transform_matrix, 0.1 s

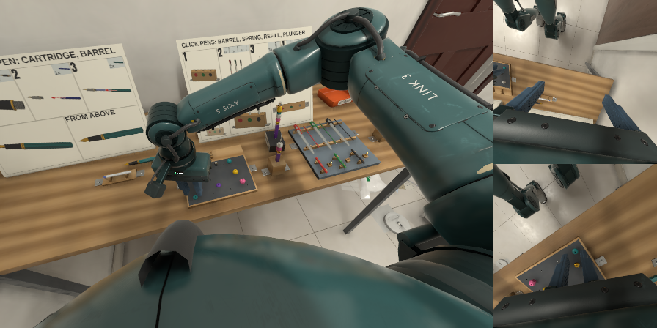R 396 34 49, 0 0 -100, 34 94 0, 22. L 311 364 287, 0 0 -100, 0 100 0, 110. Base. Head -16 51. Camera 103 -21 478, 61 -18 -77, -28 -96 0
right matrix: -0.942 0.337 0.001 0.396 0.337 0.942 -0.002 0.034 -0.002 -0.001 -1.000 0.049; gripper: 0.022
left matrix: -1.000 0.000 0.000 0.311 0.000 1.000 0.000 0.364 0.000 0.000 -1.000 0.287; gripper: 0.110
base: 0.000 0.000 0.000
head: -0.281 0.884

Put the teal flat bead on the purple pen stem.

right matrix: -0.942 0.337 0.001 0.396 0.337 0.942 -0.002 0.033 -0.002 -0.001 -1.000 0.047
left matrix: -1.000 0.000 0.000 0.311 0.000 1.000 0.000 0.364 0.000 0.000 -1.000 0.288
